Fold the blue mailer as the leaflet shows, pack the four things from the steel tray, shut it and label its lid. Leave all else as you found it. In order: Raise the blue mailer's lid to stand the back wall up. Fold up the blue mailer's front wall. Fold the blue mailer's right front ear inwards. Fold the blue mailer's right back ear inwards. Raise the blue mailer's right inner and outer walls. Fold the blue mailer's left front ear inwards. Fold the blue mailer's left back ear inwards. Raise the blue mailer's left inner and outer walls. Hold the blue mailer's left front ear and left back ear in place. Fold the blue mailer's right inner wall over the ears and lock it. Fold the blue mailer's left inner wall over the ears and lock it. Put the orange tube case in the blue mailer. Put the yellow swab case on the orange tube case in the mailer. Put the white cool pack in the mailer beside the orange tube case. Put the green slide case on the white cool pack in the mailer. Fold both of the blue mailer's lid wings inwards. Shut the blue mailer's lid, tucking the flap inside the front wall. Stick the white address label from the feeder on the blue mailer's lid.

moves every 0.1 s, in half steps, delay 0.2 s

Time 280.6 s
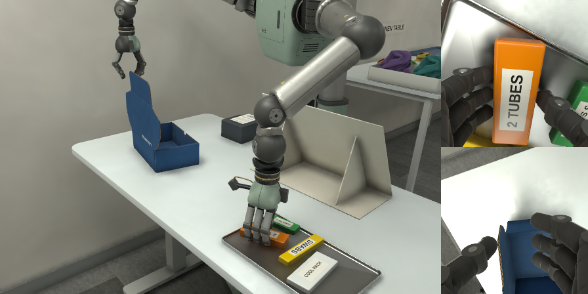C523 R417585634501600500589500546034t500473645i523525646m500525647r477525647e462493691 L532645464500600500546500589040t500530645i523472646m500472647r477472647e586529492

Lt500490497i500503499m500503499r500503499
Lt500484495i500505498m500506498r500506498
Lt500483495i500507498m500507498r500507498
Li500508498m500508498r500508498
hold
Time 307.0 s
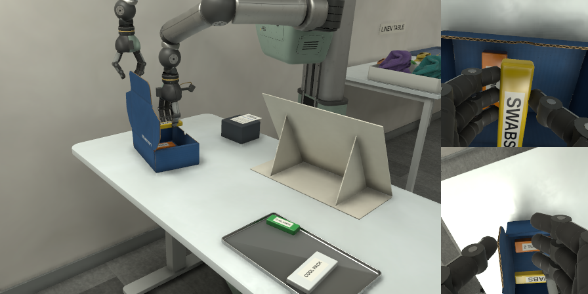C523 R416586635501600500589499546034t500473645i523525646m500525647r477525647e462492691 L459621601500600500548500412025t500522644i523479646m500479646r477479646e502518550

L495522510
hold
hold
hold
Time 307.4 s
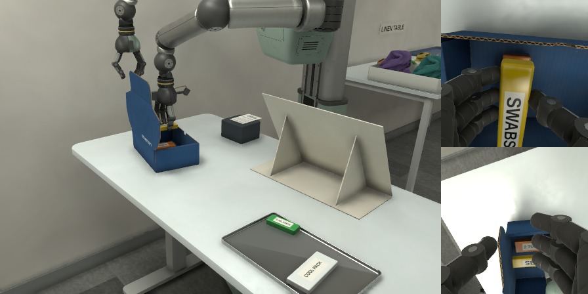C523 R416585634501600500589500546034t500473645i523525646m500525647r477525647e462492691 L454626607500600500548500412025t500522644i523479646m500479646r477479646e499522557

hold
hold
L504498496
hold
hold
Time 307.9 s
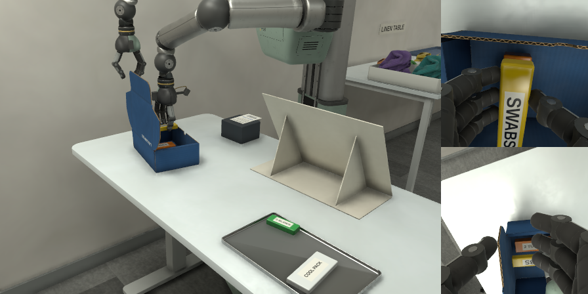C523 R416585634501600500589500546034t500473645i523525646m500525647r477525647e462492691 L454626607500600500548500412025t500522644i523479646m500479646r477479646e499522557

hold
L504508498
L506518500
L508524502500502500500
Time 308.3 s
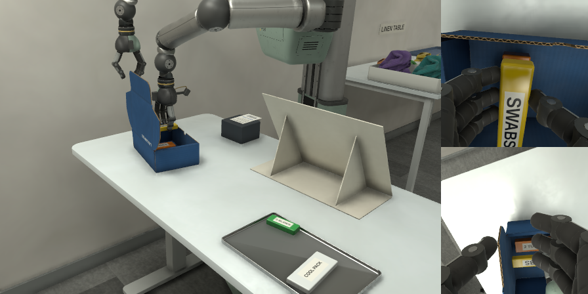C523 R416585634501600500589500546034t500473645i523525646m500525647r477525647e462492691 L454626606500600500548500412025t500522644i523479646m500479646r477479646e499522557

L506526500
L504528498
L502528498
L502528498
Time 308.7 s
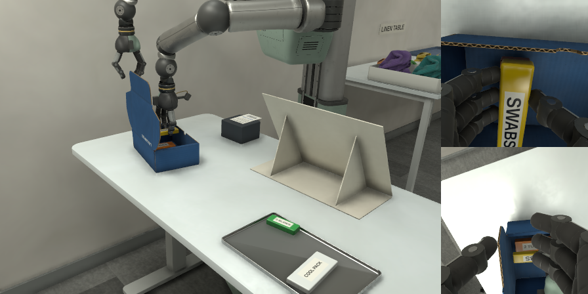C523 R416585634501600500589500546034t500473645i523525646m500525647r477525647e462492691 L455632606500600500547500412025t500522644i523479646m500479646r477479646e499526557

L504528500500500500500
L504516502
hold
hold
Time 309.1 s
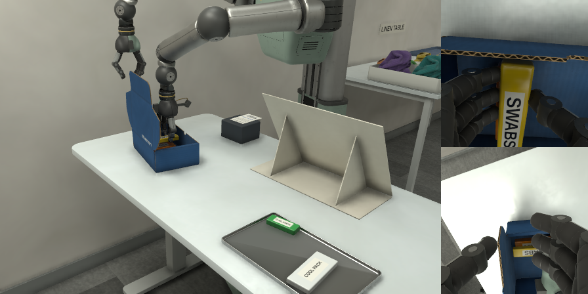C523 R416585634501600500589500546034t500473645i523525646m500525647r477525647e462492691 L455638606500600500547500412025t500522644i523479646m500479646r477479646e499530559

L502498498
hold
L502502498
L502504500
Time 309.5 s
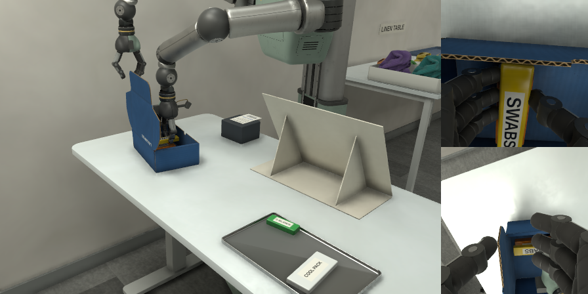C523 R416585634501600500589500546034t500473645i523525646m500525647r477525647e462492691 L455639607500600500547500412025t500522644i523479646m500479646r477479646e499531559

L502504502
L502502502
L502502500
L502504500
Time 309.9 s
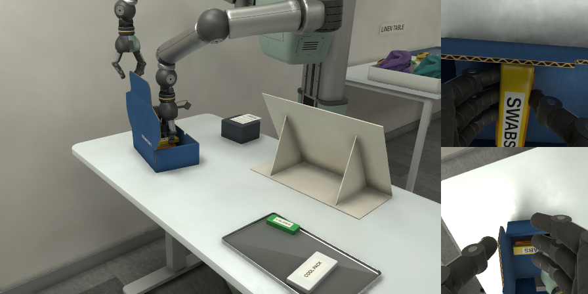C523 R416585634501600500589500546034t500473645i523525646m500525647r477525647e462492691 L455640607500600500547500412025t500522644i523479646m500479646r477479646e499531559

L502504500
L502502500
L502504500
L502504500
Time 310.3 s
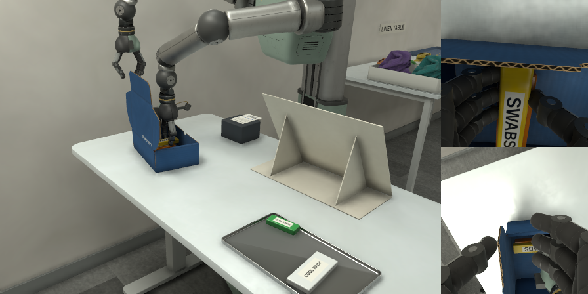C523 R416585634501600500589500546034t500473645i523525646m500525647r477525647e462492691 L455641607500600500547500412025t500522644i523479646m500479646r477479646e499532560

L502498500
hold
hold
L504498498
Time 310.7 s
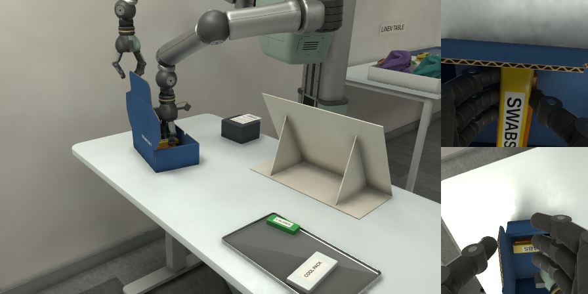C523 R417585634501600500589500546034t500473645i523525646m500525647r477525647e462492691 L455641607500600500547500412025t500522644i523479646m500479646r477479646e499532560

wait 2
Lt500491497i500505499m500506499r500506498
Lt500497500i500502500m500502500r500502500
Lt500501500i500499500m500499500r500499500
hold
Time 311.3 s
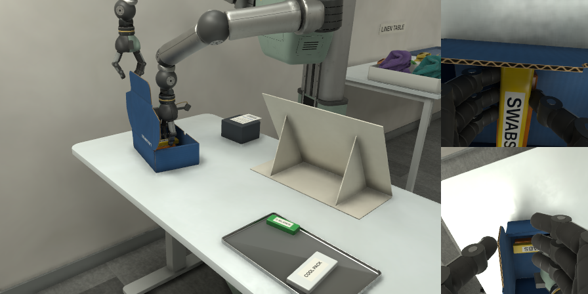C523 R416585634501600500589500546034t500473645i523525646m500525647r477525647e462492691 L455641607500600500547500412025t500522644i523479646m500479646r477479646e499532560

Li500499500m500499500r500499500
Lt500501500i500499500m500499500r500499500
Lt500503500i500497500m500497500r500497500
Lt500508500i500493500m500493500r500493500
Lt500509500i500492500m500492500r500493500
L502498500t500506500r500494500
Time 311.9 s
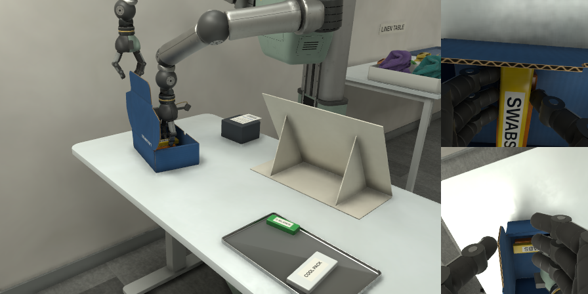C523 R416585634501600500589500546034t500473645i523525646m500525647r477525647e462492691 L455641607500600500547500412031t500525645i523476646m500476646r477476646e499532560

hold
hold
hold
hold
L504496500
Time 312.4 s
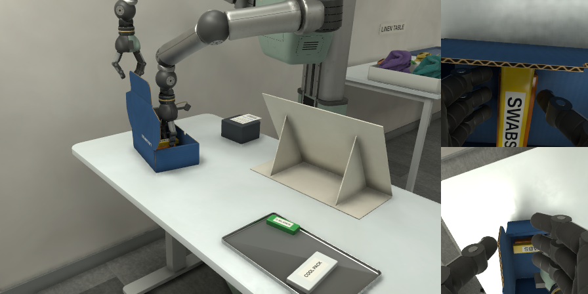C523 R416585634501600500589500546034t500473645i523525646m500525647r477525647e462492691 L455641607500600500547500412045t500532645i523469646m500469646r477469646e499532560

L504486498
L502474496
L502464498
L504456498
L504448498
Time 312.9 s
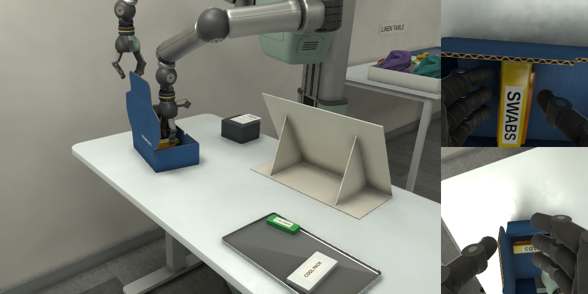C523 R416585634501600500589500546034t500473645i523525646m500525647r477525647e462492691 L455637607500600500547500412045t500532645i523469646m500469646r477469646e499531559

L506440494
L518450471
L529466452
L522484465
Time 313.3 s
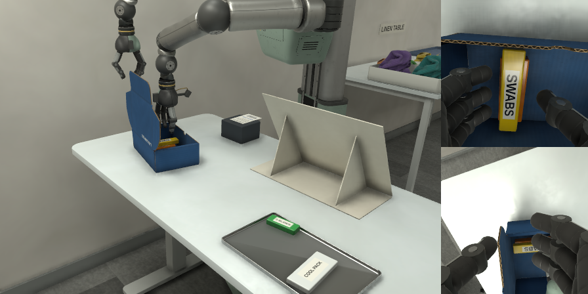C523 R416585634501600499589500546034t500473645i523525646m500525647r477525647e462492691 L456626606499600500547500412045t500532645i523469646m500469646r477469646e500524556

L509492485
hold
hold
hold
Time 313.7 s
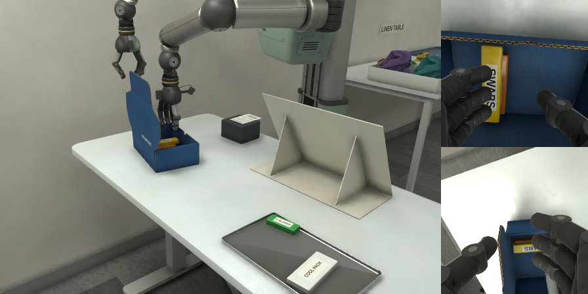C523 R417585634501600500589500546034t500473645i523525646m500525647r477525647e462492691 L459623599500600500547500412045t500532645i523469646m500469646r477469646e502521548

hold
L518498465t500504500i500496500m500496500r500496500
L532496430t500508500i500493500m500493500r500493500
L539494414t500511500i500490500m500490500r500490500
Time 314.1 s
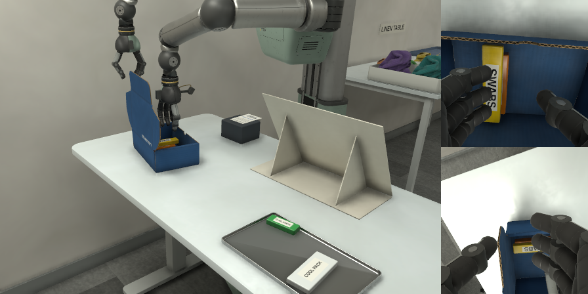C523 R416585634501600499589500546034t500473645i523525646m500525647r477525647e462492691 L459623599500600500547500412045t500532645i523469646m500469646r477469646e502521548

L541496414t500512500i500488500m500489500r500488500
L543496415
L541496418
L543496415i500498500
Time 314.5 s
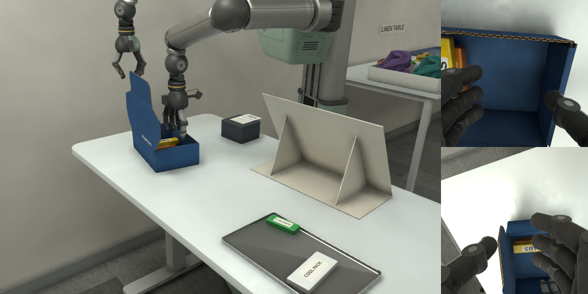C523 R417585634501600500589500546034t500473645i523525646m500525647r477525647e462492691 L468622581500600500547500412066t500542645i523458646m500459646r477458646e510520532

L545496417
L549498413e561490442
L549500413500498498500
L549498417500496498500
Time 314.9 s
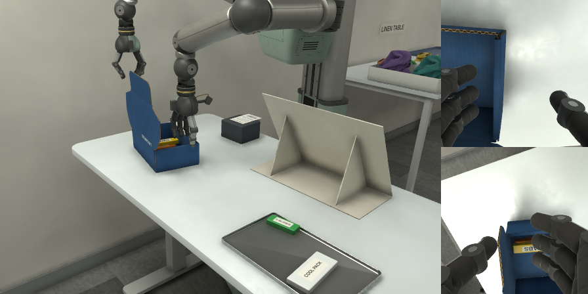C523 R416585634501600500589500546034t500473645i523525646m500525647r477525647e462492691 L477622562500600500547500412072t500546645i523455646m500456646r477455646e523519517

L551496417500494500500
L553500419500492500500
L553500419500492500500e574496462
L551498419498492500500
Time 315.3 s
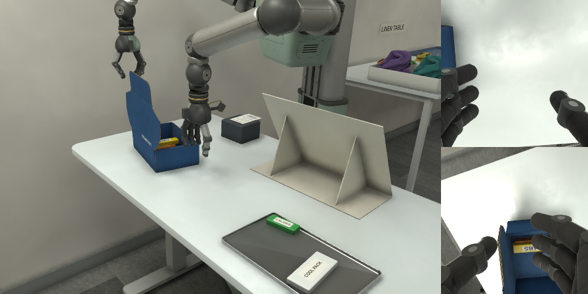C523 R417585634501600500589500546034t500473645i523525646m500525647r477525647e462493691 L488622543500600500550500413072t500546645i523455646m500456646r477455646e539518504

L552498421498492500500
L551500419500492498500
L549500419500492498500
L550500421500492500500e569502484
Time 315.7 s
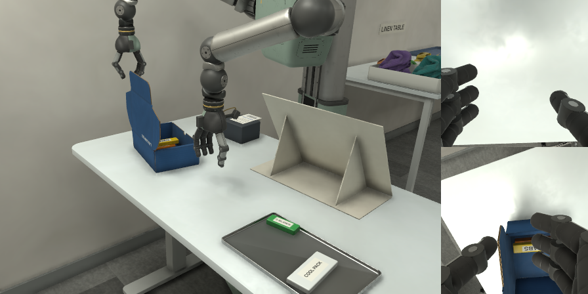C523 R417585634501600500589500546034t500473645i523525646m500525647r477525647e462493691 L500622525500600500555500417073t500546645i523455646m500456646r477455646e557518496

L552498421498492500500
L550496421498492500500
L549496419500492500500
L549496419500492500500
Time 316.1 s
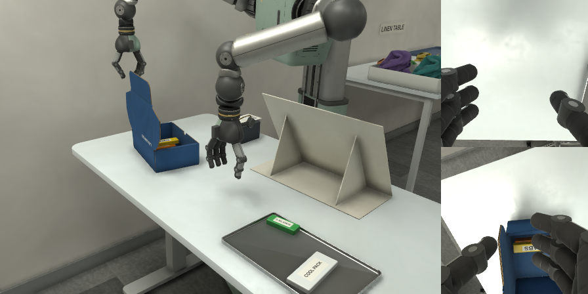C523 R417585634501600500589500546034t500473645i523525646m500525647r477525647e462492690 L511622507500600500560500420073t500546645i523455646m500456646r477455646e574519492

L551500419498492500500
L550500421498492500500
L550498421500492500500
L550500423500492500500
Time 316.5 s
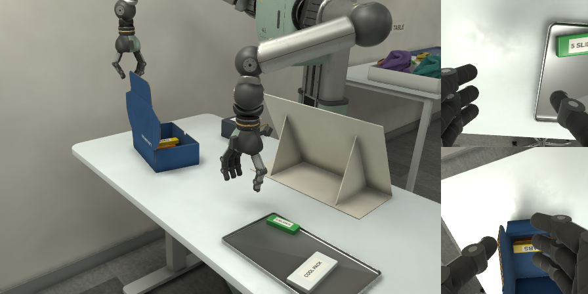C523 R417585634501600500589500546034t500473645i523525646m500525647r477525647e462493690 L522622488500600500565500424073t500546645i523455646m500456646r477455646e589522492

L552502421498492498500
L552502421498492498500
L550502423498492500500
L552500423498492500500
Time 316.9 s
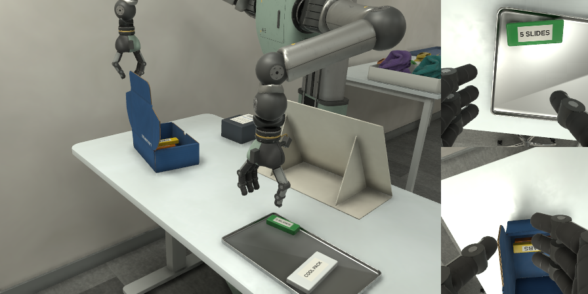C523 R417585634501600500589500546034t500473645i523525646m500525647r477525647e462493690 L533623470500600501569500428073t500546645i523455646m500456646r477455646e597524493

L554498421498494500500
L552502423500494500500
L548508427500494500500
L540516432
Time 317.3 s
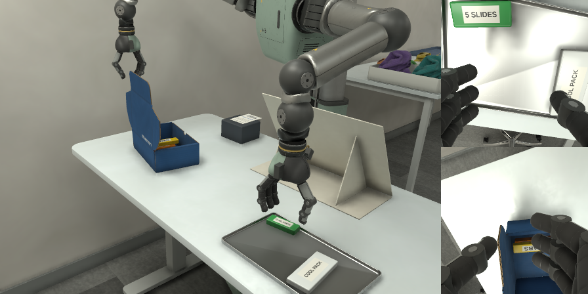C523 R417585634501600500589500546034t500473645i523525646m500525647r477525647e462493691 L545624453500600501573501432073t500546645i523455646m500456646r477455646e600525493

L535526438
L531530448
L529532454
L522538469
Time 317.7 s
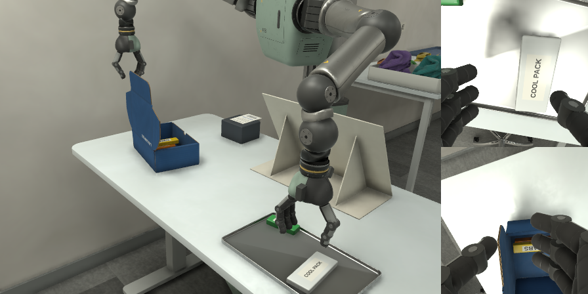C523 R417585634501600500589500546034t500473645i523525646m500525647r477525647e462493691 L553629438500600501574501433073t500546645i523455646m500456646r477455646e595526492

L513544485
L506542496
L502534500
L500528502
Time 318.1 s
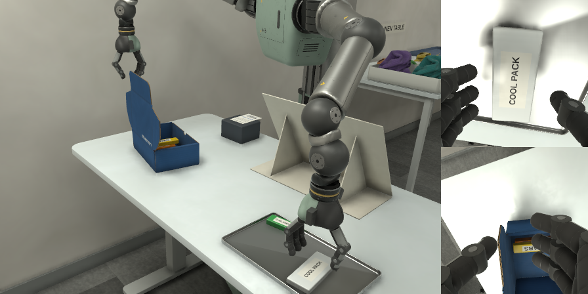C523 R417585634501600500589500546034t500473645i523525646m500525647r477525647e462493691 L557638431500600501574501433073t500546645i523455646m500456646r477455646e586530492

L500524502
L500514504
hold
hold
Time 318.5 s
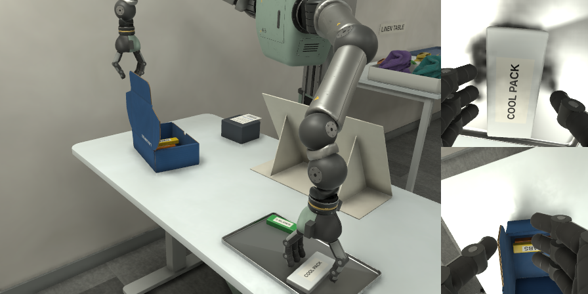C523 R417585634501600500589500546034t500473645i523525646m500525647r477525647e462493691 L557645431500600501574500433073t500546645i523455646m500456646r477455646e583534492

hold
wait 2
L500496504
L500494506
hold
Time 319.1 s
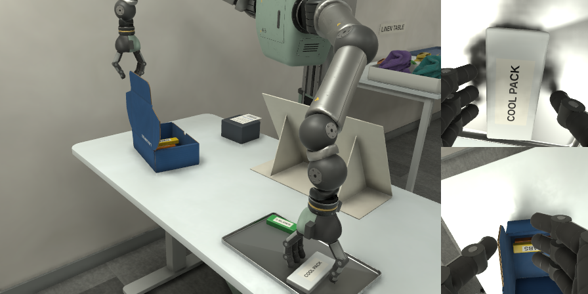C523 R417585634501600500589500546034t500473645i523525646m500525647r477525647e462493691 L557645431500600501574500433073t500546645i523455646m500456646r477455646e583534492

hold
hold
L500500502
L500502504
L500502504
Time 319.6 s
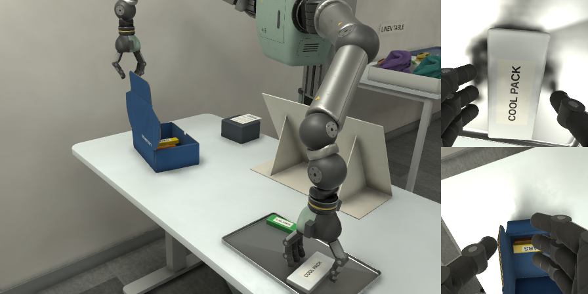C523 R417585634501600500589500546034t500473645i523525646m500525647r477525647e462493691 L557645432500600500574500433073t500546645i523455646m500456646r477455646e583534492

L502502504498500500500
L502502504
L502502502
L500502502
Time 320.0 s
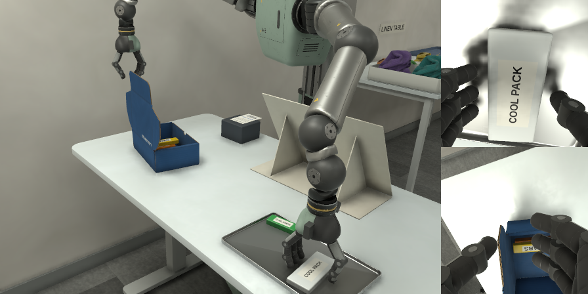C523 R417585634501600500589499546034t500473645i523525646m500525647r477525647e462493691 L557646432500600500574500433073t500546645i523455646m500456646r477455646e583534492

L500502502
L500496502
L502496504
L502498504
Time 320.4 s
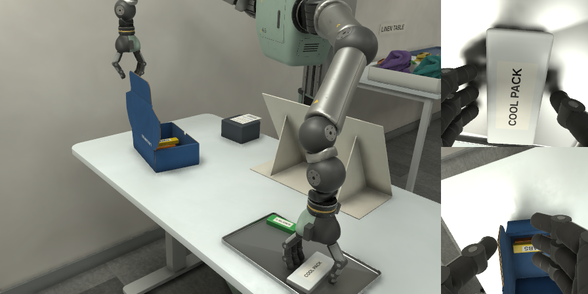C523 R417585634501600500589500546034t500473645i523525646m500525647r477525647e462493691 L557646432500600500574500433073t500546645i523455646m500456646r477455646e583535492

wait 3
Lt500499500i500502501m500501501r500502501
Lt500495500i500505500m500505500r500505500
hold
L502498502t500495500i500505500m500505500r500505500
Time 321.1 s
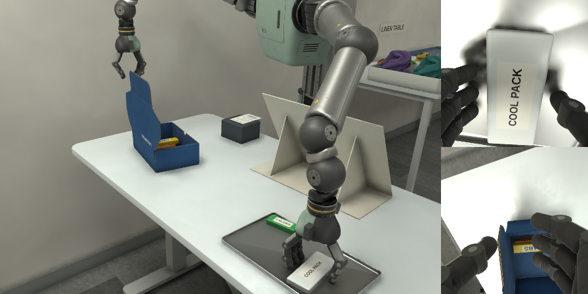C523 R417585634501600500589500546034t500473645i523525646m500525647r477525647e462493691 L557646432500600500574500433073t500546645i523455646m500456646r477455646e583535492

Lt500495500i500505500m500505500r500505500
Lt500495500i500505500m500505500r500505500
Lt500495500i500505500m500505500r500505500
Lt500495500i500505500m500505500r500505500
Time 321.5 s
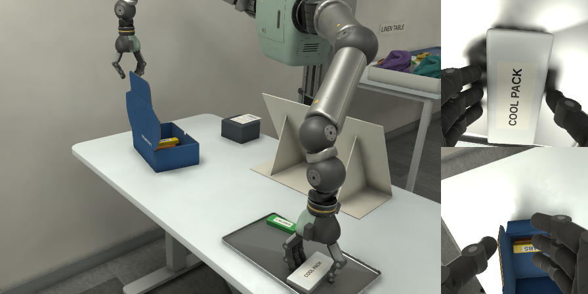C523 R417585634501600500589500546034t500473645i523525646m500525647r477525647e462493691 L557646432500600500574500433062t500541645i523460646m500461646r477460646e583535492

Lt500495500i500505500m500505500r500505500
Lt500499500i500505500m500500501r500505500
Li500505500m500499500r500505500
Lt500494499i500502500m500503500r500502500
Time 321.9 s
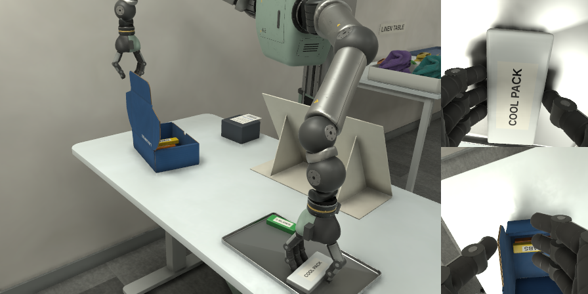C523 R417585634501600500589500546034t500473645i523525646m500525647r477525647e462493691 L557646432500600500574500433053t500537645i523465646m500466646r477465646e583535492

Lt500487497i500504499m500506499r500504499
Lt500480496i500507499m500510499r500507499
Lt500481496
Lt500481496i500509499m500510499r500509499
Lt500482496m500511498r500510498
Li500510498
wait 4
